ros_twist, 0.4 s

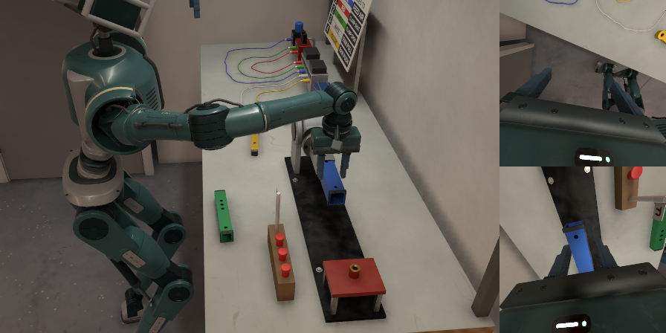R 540 -420 205, 1 0 -100, -99 15 -1, 46. L 334 471 345, 0 0 -100, 0 -100 0, 110. Base. Camera 107 -1349 943, 19 79 -58, 97 -23 0

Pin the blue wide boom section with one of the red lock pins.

right_twist: {linear: {x: -0.184, y: -0.151, z: -0.028}, angular: {x: 0.00, y: 0.00, z: 0.00}}
right_gripper: {position: 0.046}
left_twist: {linear: {x: 0.000, y: 0.000, z: 0.000}, angular: {x: 0.00, y: 0.00, z: 0.00}}
left_gripper: {position: 0.110}
cmd_vel: {linear: {x: 0.000, y: 0.000}, angular: {z: 0.000}}
